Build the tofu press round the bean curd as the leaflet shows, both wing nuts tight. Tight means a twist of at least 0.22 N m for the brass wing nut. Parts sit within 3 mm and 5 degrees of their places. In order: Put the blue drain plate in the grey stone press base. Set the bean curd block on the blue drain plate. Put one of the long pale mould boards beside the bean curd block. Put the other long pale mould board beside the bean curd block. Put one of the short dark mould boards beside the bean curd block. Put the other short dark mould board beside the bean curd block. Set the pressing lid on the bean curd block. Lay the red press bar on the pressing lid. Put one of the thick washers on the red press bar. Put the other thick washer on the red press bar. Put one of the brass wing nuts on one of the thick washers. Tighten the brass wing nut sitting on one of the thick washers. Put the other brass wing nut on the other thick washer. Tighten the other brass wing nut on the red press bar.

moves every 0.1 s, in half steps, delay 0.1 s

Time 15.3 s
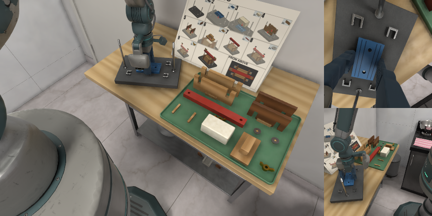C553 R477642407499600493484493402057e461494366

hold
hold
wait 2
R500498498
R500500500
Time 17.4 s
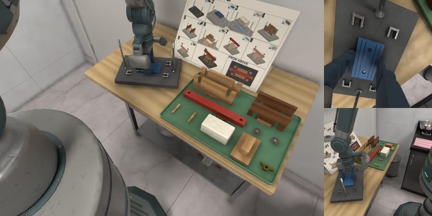C553 R477643407499600494484493401057e462496366

R500498498500500500500
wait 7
R500498498500500500515
R500498498500500500511
hold
hold
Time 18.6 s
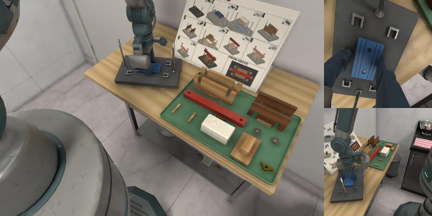C553 R477643407499600493484493401072e462496366

hold
hold
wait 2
R500490498
R499480496502500500505
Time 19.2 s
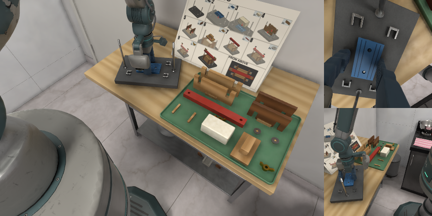C553 R477643407499600493484493402068e462496366

R498466490
R497460480502502500500
R496462462504504499500
R494470442504504499497
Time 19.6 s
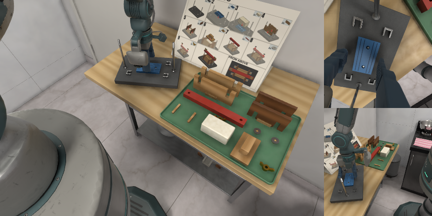C553 R476636403499600496483496402073e461488362

R493480428504506499500
R496488421504506499500
R506490419502508500507
R518490421502510500500
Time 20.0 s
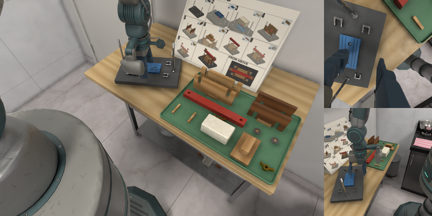C553 R476633387500600499478499402070e463479356

R532492423502510500500
R542494428500512500500
R550496433498512501500
R555496440499512498500
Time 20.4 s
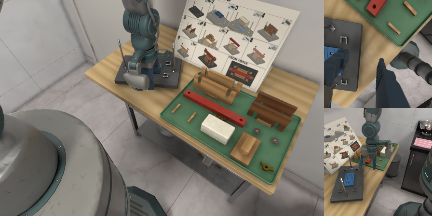C553 R484632372499600500470500405070e472476349

R560496443499514498500
R559498444500514500500
R561498445500512500500
R560498445499512498500
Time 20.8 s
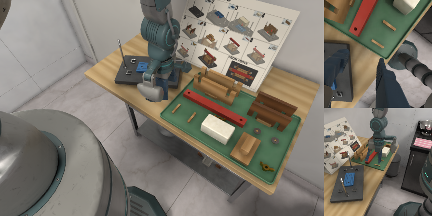C553 R498632360500600501461501408070e483475341

R561496445497514499500
R561496446497514499500
R560498446499512498500
R560498446500512500500
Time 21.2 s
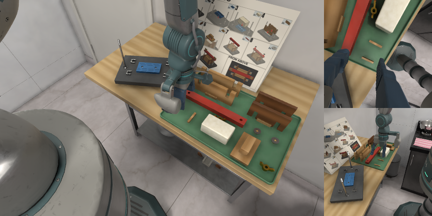C553 R511632348500600500452500412070e492475332

R560498447500514500500
R558498445499514498500
R561498446499512498500
R559500447499512498500
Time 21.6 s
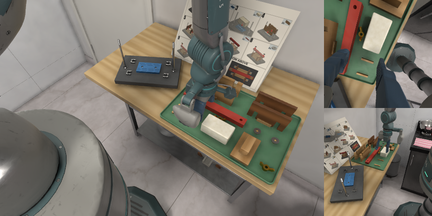C553 R525632337499600500443500418070e501476321

R550518456499512498500
R535536467499508498500
R518546481499504498500
R504544492
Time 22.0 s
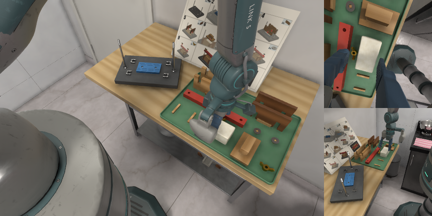C553 R533639330499600500438500421070e509483317

R499534498
R497522500
R497510500
hold
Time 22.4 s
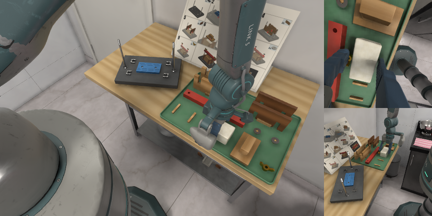C553 R533645329500600500438500421070e511488318

hold
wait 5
R498496501500500500494
R501494504500500500488
R502494506
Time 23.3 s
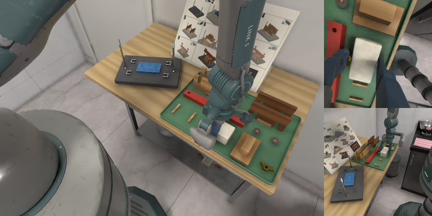C553 R533644330500600500438500421060e511488318

R501494504
R500496503
hold
R499498498502500499493
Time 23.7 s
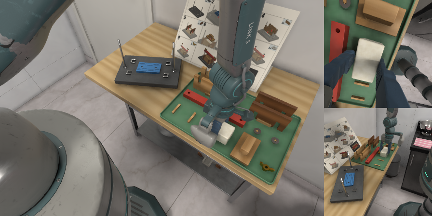C553 R534644331500600500438500421058e511488319

hold
R499498498500500500500
hold
R497498500500500500496
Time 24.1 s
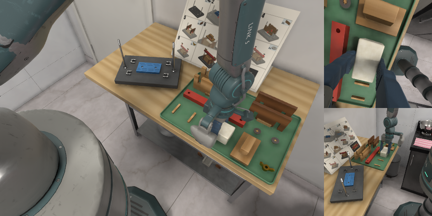C553 R534644331500600500438500421054e511488319

hold
hold
R499490498
R499480498
R497466500
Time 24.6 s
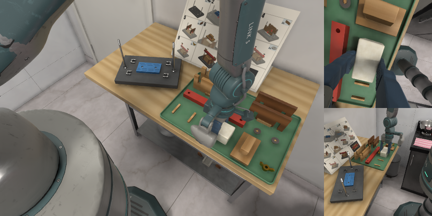C553 R534643331500600500438500421054e510487318

R496456501
R486450508500498500500
R475450517500494500500
R461464531500492500500
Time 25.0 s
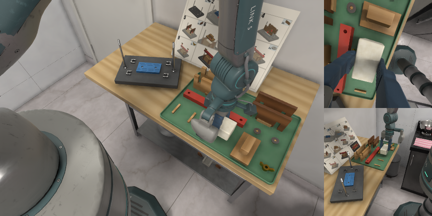C553 R532634332500600500439500421054e505478318

R449480541500490500500
R443490544500488500500
R443494545502488499500
R443494545503488501500
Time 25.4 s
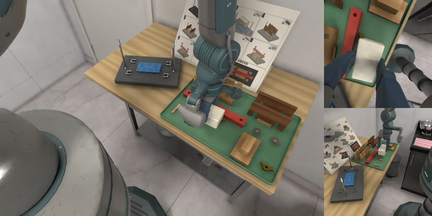C553 R522631341500600499446499416054e497475326

R441494545501488502500
R442496544500488500500
R442496544500488500500
R442496545503488501500
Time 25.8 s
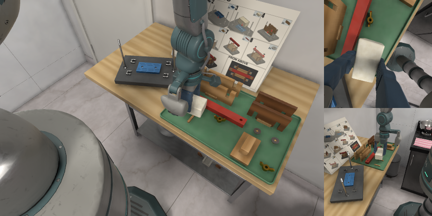C553 R510631350500600499454499411054e489475334

R442496545503488501500
R441496544500488500500
R441496544500488500500
R441496545503488501500
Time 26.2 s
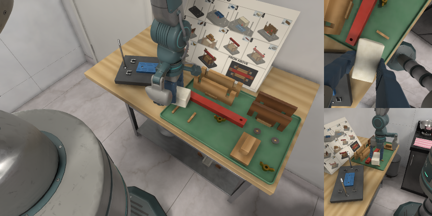C553 R498631360500600499462499408054e480474342

R443496545503488501500
R445494546500488500500
R447496548500488500500
R452498551503488501500
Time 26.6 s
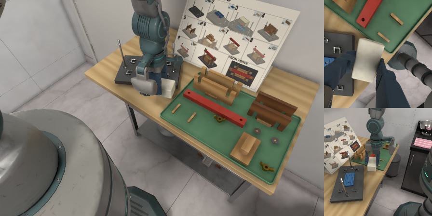C553 R486630371500600499470499405054e471475349

R456498555502488501500
R465498561502490499500
R471500565502492500500
R480500566500492502500
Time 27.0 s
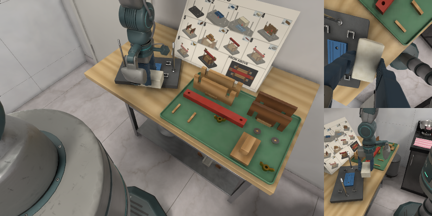C553 R477631383501600499478500402054e463477354

R488500568500494502500
R497502566502496500500
R501502561502496500500
R505500552
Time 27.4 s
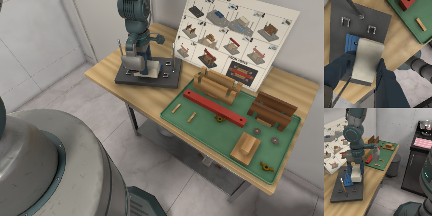C553 R475632398500600499482499402054e461483359

R507498541502498500500
R505498530
R503498520
R502498510
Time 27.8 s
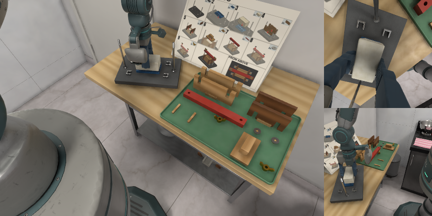C553 R476633407500600499484499401054e460486361

R500496502502500500500
hold
hold
hold
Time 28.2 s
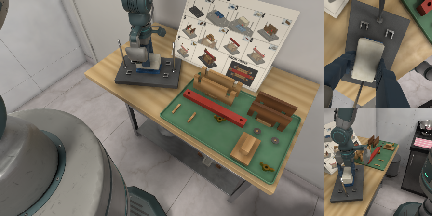C553 R476633407500600500484500401054e460486361

hold
R502496498
hold
R502496498
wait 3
R498498498
R498502498
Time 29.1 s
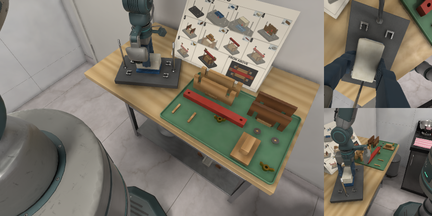C553 R477633407500600500484500401054e460486362

R498504498
R498502498
R498502498
R498504498
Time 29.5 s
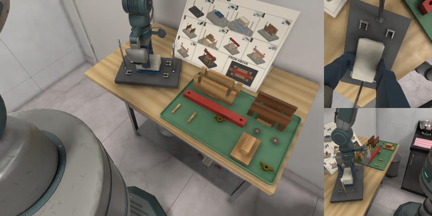C553 R476634407500600500484500401054e460487362

R500504500
R500504498
R500502498
R500496498
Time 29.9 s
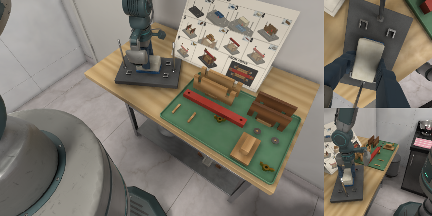C553 R476636408500600500484500401054e461488363

hold
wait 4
R500496498500500500514
R499498496500500500510
hold
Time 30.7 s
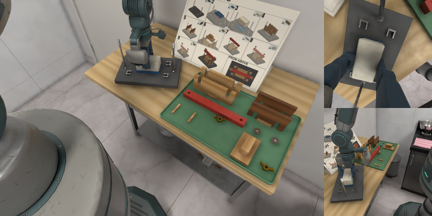C553 R476636408500600500484500401055e461488363

hold
hold
hold
R500488498
R499478496
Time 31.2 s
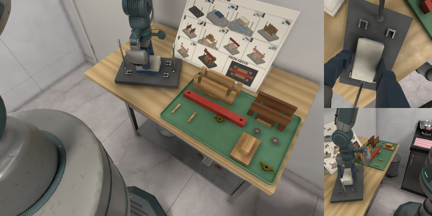C553 R476635408500600500484500401064e460488362

R499466496
R501458494500500500492
R509456480500504500500
R518462465500508500479
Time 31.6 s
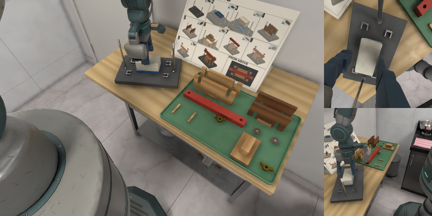C553 R477627406500600500483500401058e460481359

R530476450500512500500
R537488440500514500488
R544494439500516500500
R549494442500518500494
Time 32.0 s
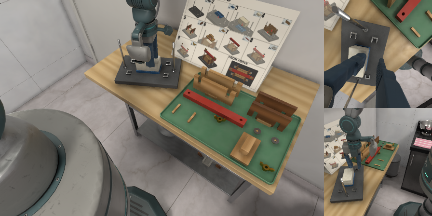C553 R485624394500600500473500404031e465476352

R557494453500516500500
R562496459498516501500
R566498466498516501500
R571500472499514498500
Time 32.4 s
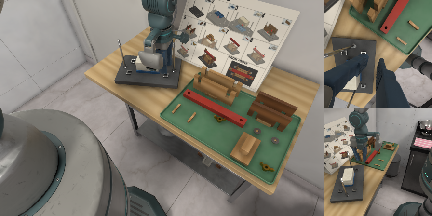C553 R498624385499600500461500408026e474475347

R573500478499512498500
R571498481499514498503
R571498481499514498503
R571500481499514498503
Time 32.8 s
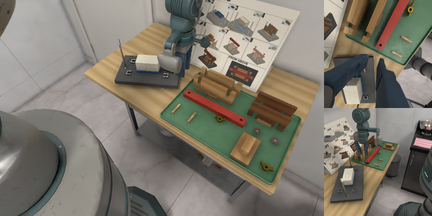C553 R514624381500600500452500412029e483478343

R570500482500514500495
R570498485502512499500
R569498483501512497500
R569502481499514498500
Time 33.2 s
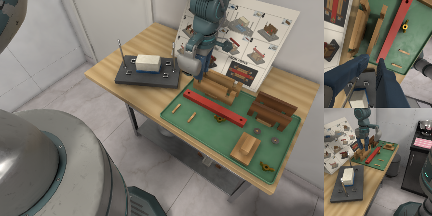C553 R530625378500600500444500417024e491481339

R557518485500512500500
R543534488502508499500
R522540493500504497500
R506538495
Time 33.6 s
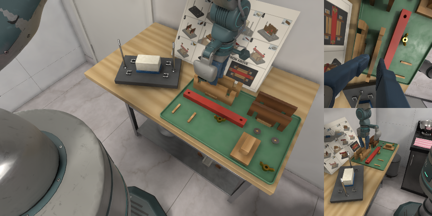C553 R540631375499600500438500421024e498489338

R499532498
R497520500
R497510500
hold
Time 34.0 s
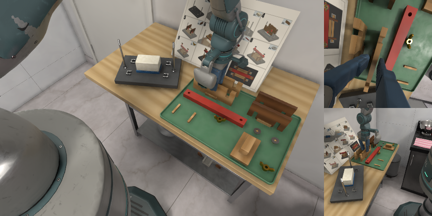C553 R540637375500600500438500421024e500493339

hold
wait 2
R496496498
R494496499
hold
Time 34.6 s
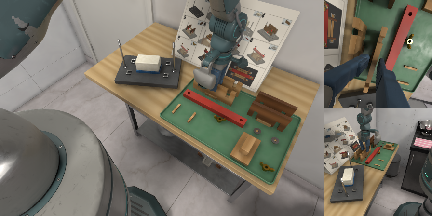C553 R540637375500600500438500421024e500493339

hold
hold
R500498503500500500496
R501498504500500500492
R501498504
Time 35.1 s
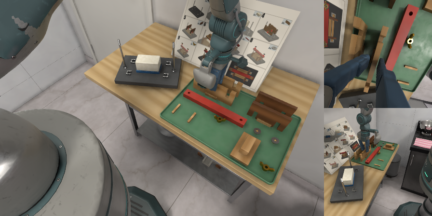C553 R540637376500600500438500421016e500493339

R500498503
hold
R498498501
R500498500500500500484
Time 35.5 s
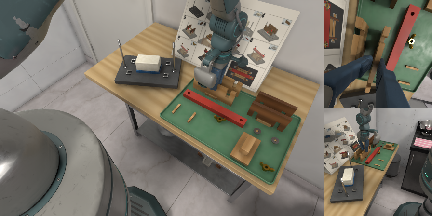C553 R540637377500600500438500421016e500494340

hold
R499496498
hold
hold
hold
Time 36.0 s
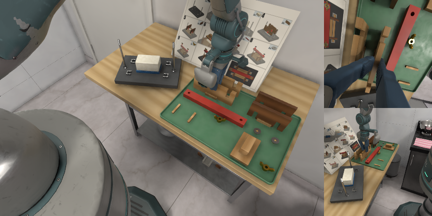C553 R540637376500600500438500421011e500494340

R497490500
R497480500
R497468500
R494460499
R484456502500498500500
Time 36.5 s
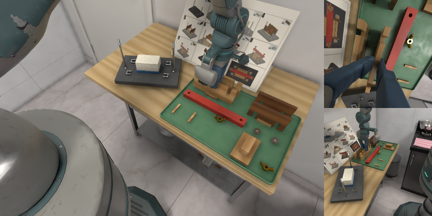C553 R540632377500600500438500421011e498490338

R468458505500494500500
R451470508500490500500
R436486511498486501500
R429496512498486501500
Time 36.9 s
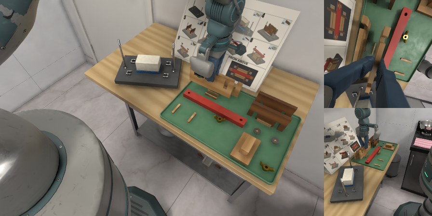C553 R533626378500600500443500418011e492483339

R429498512500486500500
R430498509500486500500
R431496509498486501500
R431496512499486503500
